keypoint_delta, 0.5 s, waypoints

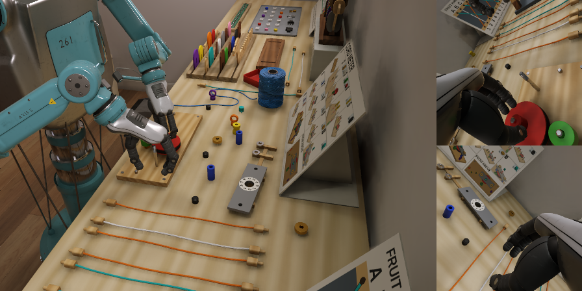R -143 482 590, -1 100 0, 99 1 -12, 41, tips 15 19 124, 21 75 125, 4 75 125. L -158 564 835, 0 100 0, -53 0 85, 31, tips 15 -24 124, 22 -70 125, 4 -70 125. Base. Camera 643, -1 59 81, 100 1 0

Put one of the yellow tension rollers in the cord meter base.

R500500500504500499495500500t500500500i500500500m500500500 L522456512494500503507501501t500502500i500499500m500498500 B500500500
